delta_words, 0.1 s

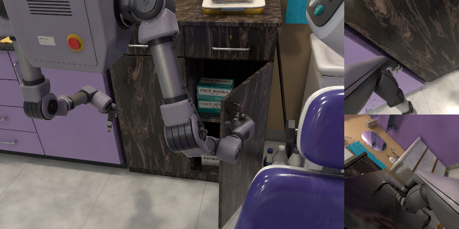R 214 772 1110, -19 9 98, 98 0 19, 0, tips 15 47 120, 21 53 125, 5 50 123, -12 43 56, -28 40 51. L -357 925 1341, -14 99 7, -5 7 -100, 96, tips 15 12 123, 26 -105 124, 5 -106 125, -16 -106 122, -40 -102 103. Base. Camera 1468, -4 56 83, 100 6 0

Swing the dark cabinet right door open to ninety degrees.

R right 17 up 1 near 11 ccw 1t502512494i499491496m500495497r500501498l500499500 L right 0 B500500500
